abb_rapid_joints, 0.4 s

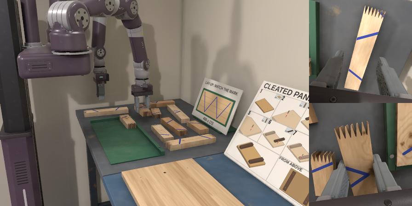R joints -39 71 10 80 -1 19 -52, 400 82 54, 0 0 -100, -100 -2 0, 42. L joints 13 3 89 94 -2 -7 -12, 227 228 101, 0 0 -100, 0 100 0, 58. Torso joints 877. Base. Camera -40 -1182 477, 36 89 -28, 93 -37 0
T_ROB_R: MoveAbsJ [-38.6,70.9,10.3,79.8,-0.5,19.0,-52.1], vmax, fine, tool0;
T_ROB_R: g_MoveTo 42.1;
T_ROB_L: MoveAbsJ [13.4,3.3,89.0,94.4,-1.7,-6.8,-11.9], vmax, fine, tool0;
T_ROB_L: g_MoveTo 57.6;
Set_torso [877.2];
Set_base [0.0,0.0,0.0];

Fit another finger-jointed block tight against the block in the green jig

T_ROB_R: MoveAbsJ [-33.4,58.4,18.7,97.5,3.1,5.5,-30.5], vmax, fine, tool0;
T_ROB_R: g_MoveTo 32.2;
T_ROB_L: MoveAbsJ [13.3,3.3,89.0,94.4,-1.6,-6.8,-11.9], vmax, fine, tool0;
Set_base [-0.2,0.0,0.0];
